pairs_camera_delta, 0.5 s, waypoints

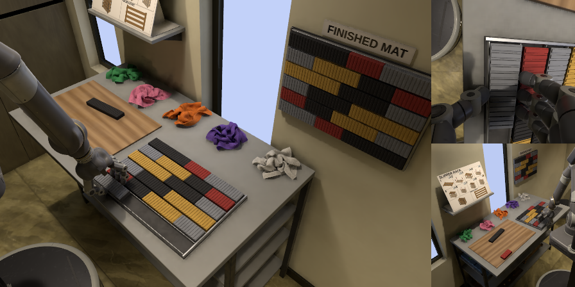R -364 137 1220, 18 56 80, 62 -70 35, 42, tips 0 -33 175, 30 32 178, 0 32 178, -30 32 178. Base. Camera 955, 1 -75 -66

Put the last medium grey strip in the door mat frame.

position x=-1 y=+1 z=+0 rotation rx=-0.1 ry=-0.1 rz=+0.1 grip=+19 thumb thumb_x=+0 thumb_y=-9 thumb_z=+1 index index_x=+0 index_y=+8 index_z=+0 middle middle_x=+0 middle_y=+9 middle_z=+0 ring ring_x=+0 ring_y=+10 ring_z=+0 | base forward=+0 left=+0 turn_left=+0.0
